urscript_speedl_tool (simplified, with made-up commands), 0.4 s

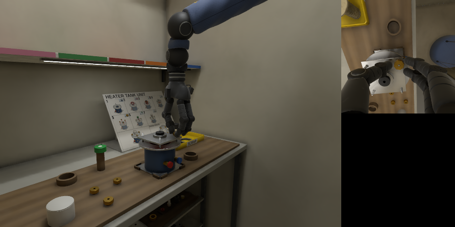R 22 185 723, 0 100 0, 63 0 -77, 27, tips 0 -25 177, 15 24 178, -15 24 178. Base. Camera 344, 0 17 99, 100 -1 0

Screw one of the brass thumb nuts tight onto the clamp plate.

speedl(in_tool([-0.005, 0.002, 0.007, -0.01, 0.01, -1.58]), a=5)
rq_move(210)
set_thumb([0.000, 0.000, 0.000])
set_index([0.000, 0.000, 0.000])
set_middle([0.000, 0.000, 0.000])
set_base([0.000, 0.000, 0.000])
